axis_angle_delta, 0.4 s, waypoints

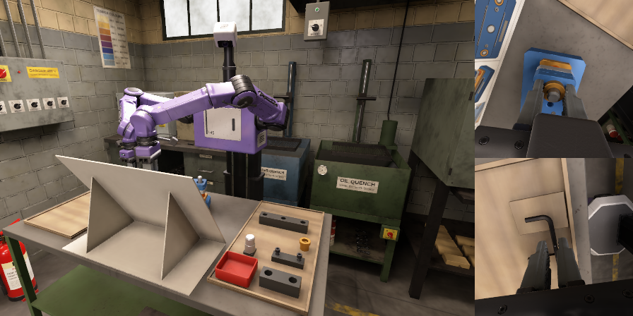R 406 -294 49, 0 -1 -100, -100 -8 0, 15. L 526 -64 120, 0 0 -100, -92 -38 0, 29. Base. Camera 1122 577 453, -85 -43 -30, -45 89 -1

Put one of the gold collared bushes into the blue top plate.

right position: 0.0 0.0 0.0
left position: 0.0 0.0 0.0; rotation: 0.60 0.79 -0.10 0.1; gripper: 4.4
base: 0.0 0.0 0.0
